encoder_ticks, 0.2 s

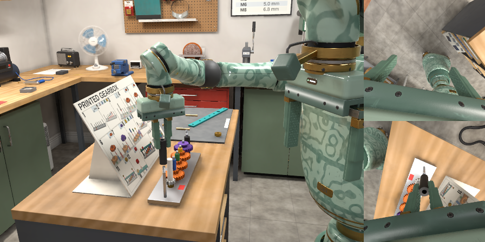R joints 102 16 -74 64 134 -135 4, 596 -115 173, 0 0 -100, 100 7 0, 18. L joints 136 50 -102 90 164 -135 91, 486 305 295, 0 0 -100, 0 -100 0, 110. Torso joints 286. Base. Camera 812 644 490, -32 -89 -31, -94 34 -3
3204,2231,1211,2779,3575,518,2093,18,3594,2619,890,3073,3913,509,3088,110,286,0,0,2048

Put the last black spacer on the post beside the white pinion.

3199,2233,1211,2783,3569,521,2091,0,3594,2619,890,3073,3913,509,3088,110,286,0,0,2048
